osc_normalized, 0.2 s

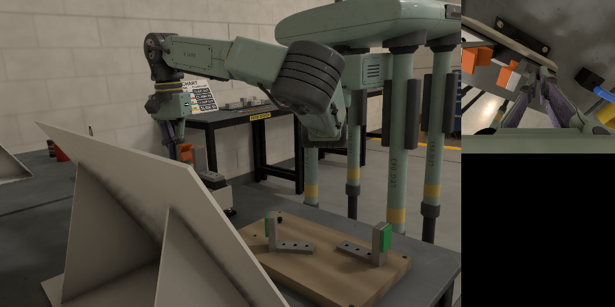R 571 -169 130, 0 0 -100, 50 -87 0, 5. Base. Camera 934 523 315, -59 -77 -24, -78 62 -7

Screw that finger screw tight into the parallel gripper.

[0.006, 0.002, -0.001, 0.000, -0.001, -0.604, 1.00, 0.000, 0.000, 0.000]
